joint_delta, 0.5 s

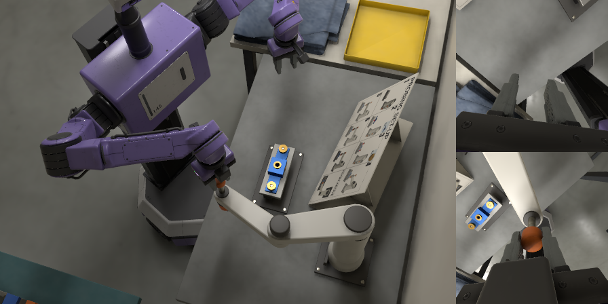R joints 145 29 57 89 -8 -112 92, 481 -138 1183, 1 0 -100, -14 -99 0, 32. L joints 127 86 79 135 -18 -136 -104, 331 300 1073, 0 0 -100, -44 -90 0, 40. Torso joints 735. Base. Camera 950 -422 2361, -38 27 -89, 73 68 -10

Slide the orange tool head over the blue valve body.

R527342487448574568711490 L500503500500499500498500 B500500500
